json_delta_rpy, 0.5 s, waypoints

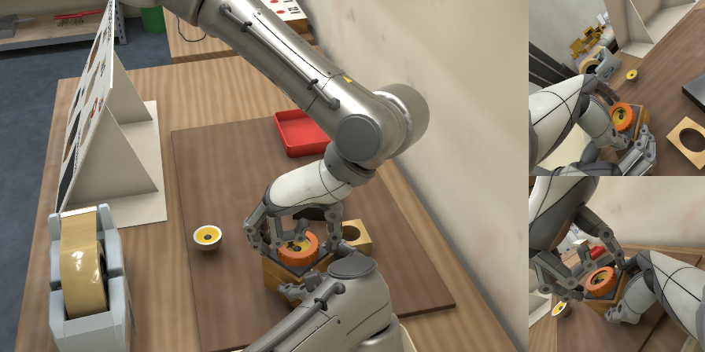R 574 107 50, -36 79 -50, 91 41 0, 66, tips 12 10 134, 25 91 135, 7 92 135, -11 92 131. L 569 118 99, 0 -1 -100, 91 -41 1, 74, tips 11 -6 134, 26 -96 136, 7 -96 135, -11 -43 71. Base. Camera 340 -431 668, 25 75 -61, 93 -35 -5

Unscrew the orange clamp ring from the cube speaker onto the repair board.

{"right": {"position": {"x": -0.5, "y": 0.0, "z": -3.6}, "rotation": {"roll": -0.2, "pitch": -0.1, "yaw": 0.0}, "grip": 0.49, "thumb": {"thumb_x": 3.0, "thumb_y": 44.9, "thumb_z": -11.0}, "index": {"index_x": -2.1, "index_y": -26.2, "index_z": -4.0}, "middle": {"middle_x": -0.4, "middle_y": -13.9, "middle_z": -2.1}, "ring": {"ring_x": -0.1, "ring_y": -6.1, "ring_z": -0.9}}, "left": {"position": {"x": 0.0, "y": 0.9, "z": -2.3}, "rotation": {"roll": 0.8, "pitch": 0.1, "yaw": 0.5}, "grip": 0.56, "thumb": {"thumb_x": 1.6, "thumb_y": -9.4, "thumb_z": 0.0}, "index": {"index_x": 0.0, "index_y": 7.9, "index_z": 0.0}, "middle": {"middle_x": 0.0, "middle_y": 8.8, "middle_z": 0.0}, "ring": {"ring_x": 0.0, "ring_y": -0.4, "ring_z": -0.6}}, "base": {"forward": 0.0, "left": -0.1, "turn_left": 0.0}}
